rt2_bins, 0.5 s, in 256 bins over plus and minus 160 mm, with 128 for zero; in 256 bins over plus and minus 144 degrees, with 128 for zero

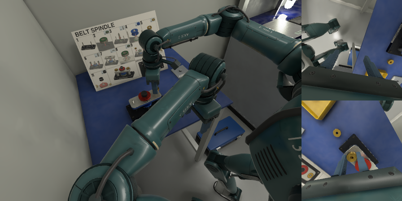R 509 -114 98, 1 1 -100, -44 90 0, 29. L 305 -26 118, 0 0 -100, 84 -55 0, 74. Base. Camera 259 245 545, 40 -50 -77, -85 -51 -11

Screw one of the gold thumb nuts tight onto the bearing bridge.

0 128 128 121 128 128 128 254 128 128 128 128 128 128 84 128 128 128
